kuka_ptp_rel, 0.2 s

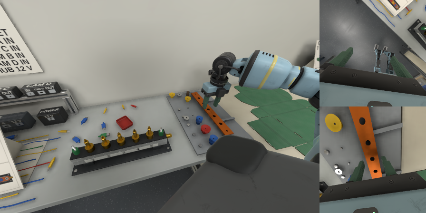R joints 110 92 -81 105 -90 90 -142, 392 -548 54, 0 0 -100, -42 -91 0, 50. L joints 149 58 -82 112 119 -114 61, 399 290 291, 0 0 -100, 0 -100 0, 110. Torso joints 378. Base. Head -40 40. Camera 190 -55 440, 59 -49 -64, -64 -77 0

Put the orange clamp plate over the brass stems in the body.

R: PTP_REL {A1 -0.27, A2 0.02, A3 -0.17, A4 0.18, A5 -0.10, A6 -0.43, A7 0.16}
